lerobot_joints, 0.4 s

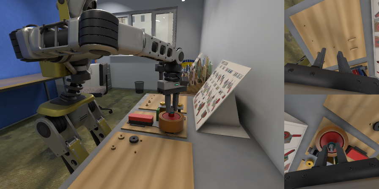R joints 94 13 -105 78 -83 77 -72, 488 -29 89, 0 0 -100, -70 -71 0, 24. L joints 86 65 -88 112 -92 89 -76, 404 291 121, 0 1 -100, 85 -53 0, 33. Torso joints 379. Base. Camera 542 -583 323, -29 91 -30, 95 30 -2
{"right_j1.pos": 94.2, "right_j2.pos": 13.1, "right_j3.pos": -105.3, "right_j4.pos": 77.9, "right_j5.pos": -83.1, "right_j6.pos": 77.0, "right_j7.pos": -72.2, "right_grip.pos": 22, "left_j1.pos": 85.9, "left_j2.pos": 65.4, "left_j3.pos": -88.0, "left_j4.pos": 111.9, "left_j5.pos": -92.3, "left_j6.pos": 89.4, "left_j7.pos": -75.8, "left_grip.pos": 30, "t1.pos": 378.8, "forward.pos": 0.0, "left.pos": 0.0, "turn_left.pos": 0.0}

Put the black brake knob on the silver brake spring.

{"right_j1.pos": 97.0, "right_j2.pos": 14.2, "right_j3.pos": -103.7, "right_j4.pos": 79.7, "right_j5.pos": -81.3, "right_j6.pos": 79.6, "right_j7.pos": -71.7, "right_grip.pos": 22, "left_j1.pos": 85.9, "left_j2.pos": 65.4, "left_j3.pos": -88.0, "left_j4.pos": 112.0, "left_j5.pos": -92.3, "left_j6.pos": 89.4, "left_j7.pos": -75.8, "left_grip.pos": 30, "t1.pos": 378.9, "forward.pos": 0.0, "left.pos": 0.0, "turn_left.pos": 0.0}
